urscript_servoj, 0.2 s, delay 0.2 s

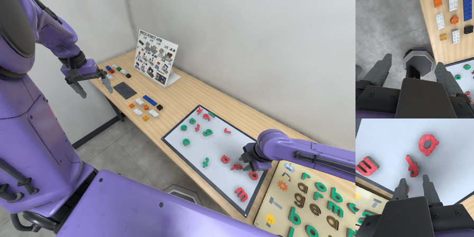R joints 134 57 35 137 -65 -76 -23, 352 -218 57, 0 -2 -100, 93 38 -1, 34. L joints 165 -9 -44 110 41 -78 7, 380 460 268, 0 0 -100, 57 -82 0, 94. Torso joints 705. Base. Camera 120 23 603, 56 18 -81, 31 -95 0
servoj([2.3416, 0.9900, 0.6065, 2.3890, -1.1267, -1.3191, -0.4044]) # right
rq_move(162) # right
servoj([2.8726, -0.1533, -0.7719, 1.9116, 0.7089, -1.3637, 0.1175]) # left
rq_move(0) # left
set_torso([0.705])
set_base([0.000, 0.000, 0.0000])

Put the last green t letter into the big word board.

servoj([2.1047, 0.5589, 0.9214, 2.3320, -1.1200, -1.2079, -0.6619]) # right
servoj([2.8727, -0.1522, -0.7719, 1.9108, 0.7094, -1.3656, 0.1182]) # left
set_base([0.000, 0.000, 0.0003])
